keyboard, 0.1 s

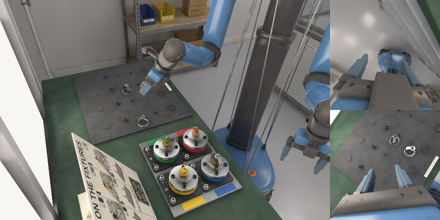R -59 591 803, -46 87 20, 41 0 91, 57. L 463 658 492, 0 100 0, -87 0 49, 94. Base. Camera 704, 2 66 75, 100 -2 0

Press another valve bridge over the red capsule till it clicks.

R> a4 f4 w27 e5
